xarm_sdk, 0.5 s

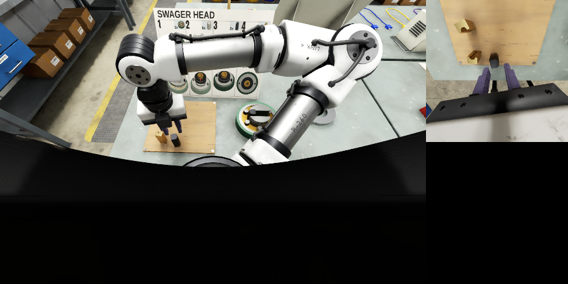R 472 127 102, 0 0 -100, 20 -98 0, 31. Base. Head 0 63. Camera 233 0 484, 45 0 -89, 0 -100 0
arm.set_servo_cartesian([471.7, 127.0, 102.0, 179.8, -0.1, 11.5])
arm.set_gripper_position(243)
base.move(0.0, 0.0, 0.0)
head.move(-0.1, 63.0)

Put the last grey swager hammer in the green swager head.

arm.set_servo_cartesian([470.6, 132.6, 81.5, 180.0, 0.0, 11.5])
base.move(-0.1, 0.0, 0.0)
